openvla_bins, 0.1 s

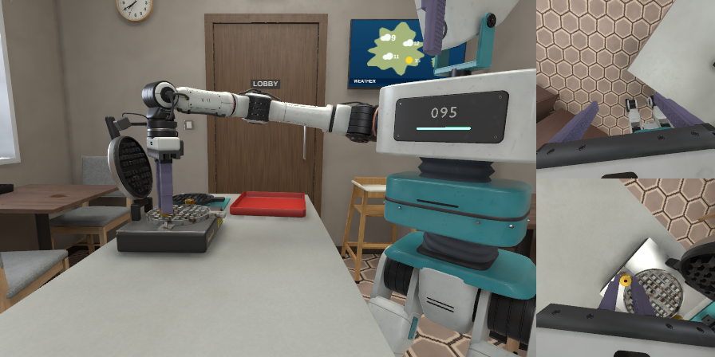R -246 67 708, 0 99 15, -53 -13 84, 26. L 223 -138 264, -1 99 15, -67 -12 73, 128. Base. Camera 290, 1 -99 -15

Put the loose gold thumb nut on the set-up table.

130 128 124 128 131 129 1 128 128 128 128 128 128 255 128 128 128
